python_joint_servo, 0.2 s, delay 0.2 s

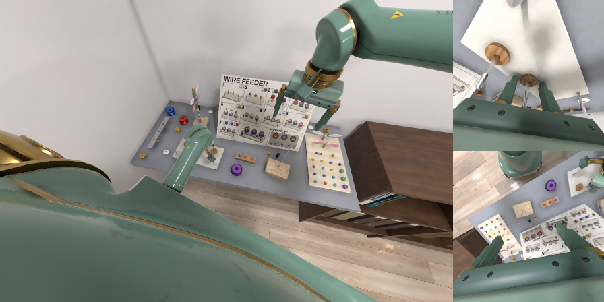R joints 109 10 -105 82 -103 96 -140, 475 -9 324, 0 0 -100, 0 100 0, 110. L joints 3 2 2 102 13 -100 78, 420 336 28, 29 35 -89, -77 64 0, 44. Torso joints 417. Base. Head 27 57. Camera 103 31 641, 48 24 -84, 45 -89 0
right.servo_j([1.900, 0.167, -1.827, 1.434, -1.791, 1.683, -2.444])
right.gripper.move(0.110)
left.servo_j([0.060, 0.034, 0.040, 1.774, 0.226, -1.743, 1.362])
left.gripper.move(0.044)
torso.move(0.417)
base.move(0.000, 0.000, 0.000)
head.move(0.465, 0.999)

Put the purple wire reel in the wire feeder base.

left.servo_j([0.068, 0.016, 0.057, 1.812, 0.238, -1.793, 1.352])
